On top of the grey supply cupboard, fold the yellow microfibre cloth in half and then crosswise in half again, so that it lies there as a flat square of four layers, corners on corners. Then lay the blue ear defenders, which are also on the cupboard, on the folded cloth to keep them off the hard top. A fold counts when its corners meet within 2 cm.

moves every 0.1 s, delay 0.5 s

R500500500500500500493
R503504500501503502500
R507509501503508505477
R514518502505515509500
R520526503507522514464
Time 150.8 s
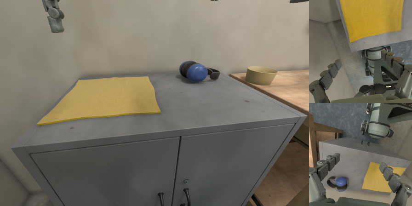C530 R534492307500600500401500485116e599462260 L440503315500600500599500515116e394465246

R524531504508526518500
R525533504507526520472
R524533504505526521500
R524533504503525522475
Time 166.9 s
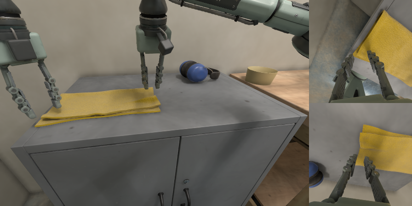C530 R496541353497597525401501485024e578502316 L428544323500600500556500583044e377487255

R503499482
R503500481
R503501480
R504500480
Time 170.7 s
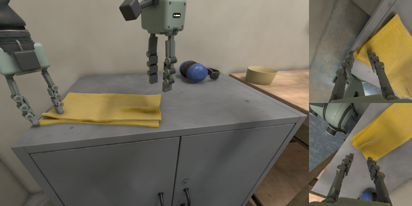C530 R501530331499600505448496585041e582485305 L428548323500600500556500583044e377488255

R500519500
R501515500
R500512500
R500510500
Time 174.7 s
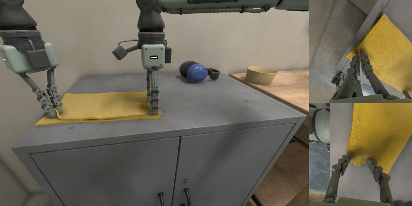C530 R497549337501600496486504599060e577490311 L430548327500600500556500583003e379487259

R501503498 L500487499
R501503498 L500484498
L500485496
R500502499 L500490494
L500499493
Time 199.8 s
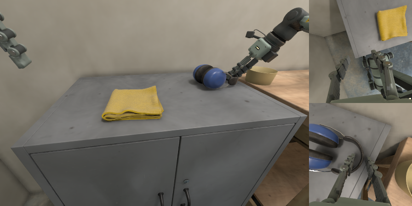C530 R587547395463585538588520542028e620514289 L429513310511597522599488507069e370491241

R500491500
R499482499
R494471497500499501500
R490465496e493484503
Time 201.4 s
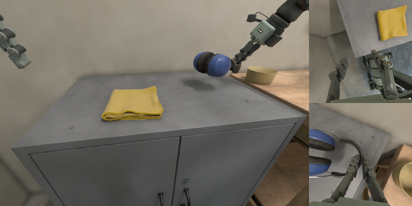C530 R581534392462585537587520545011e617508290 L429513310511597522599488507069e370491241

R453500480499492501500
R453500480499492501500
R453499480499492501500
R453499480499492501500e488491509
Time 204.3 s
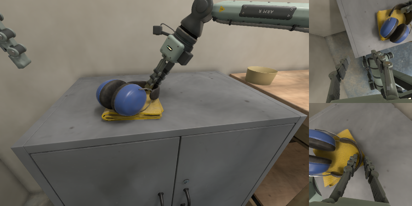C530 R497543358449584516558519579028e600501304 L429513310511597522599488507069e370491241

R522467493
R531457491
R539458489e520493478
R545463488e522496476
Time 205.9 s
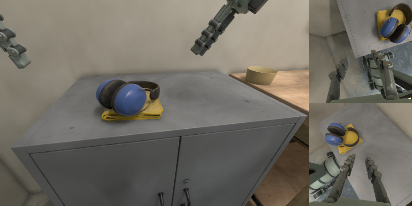C530 R530512348449584516558520579034e616500286 L429513310511597522599488507069e370491241

hold
hold
hold
hold
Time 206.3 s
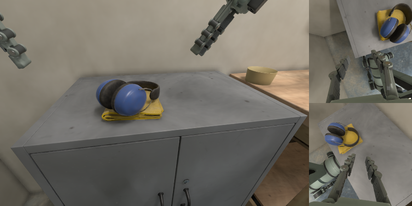C530 R530512348449585516558520579034e616499286 L429513310511597522599488507069e370491241

hold
hold
hold
hold
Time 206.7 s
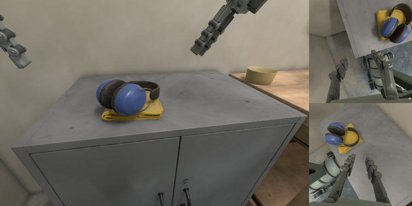C530 R530512348449585516558520579034e616499286 L429513310511597522599488507069e370491241

done
